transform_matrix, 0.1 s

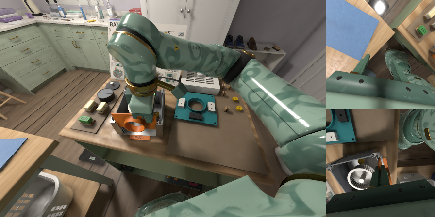R 387 -38 982, 0 -1 -100, -94 35 0, 3. L 399 401 1072, 0 0 -100, 0 -100 0, 60. Base. Head -17 50. Camera 184 -22 1267, 61 -19 -77, -29 -96 0
right matrix: -0.350 -0.937 0.002 0.387 -0.937 0.350 -0.005 -0.038 0.004 -0.003 -1.000 0.982; gripper: 0.003
left matrix: 1.000 -0.004 -0.003 0.399 -0.004 -1.000 -0.002 0.401 -0.003 0.002 -1.000 1.072; gripper: 0.060
base: 0.000 0.000 0.000
head: -0.296 0.874

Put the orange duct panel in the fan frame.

right matrix: -0.349 -0.937 0.002 0.387 -0.937 0.349 -0.004 -0.039 0.003 -0.003 -1.000 0.970; gripper: 0.000
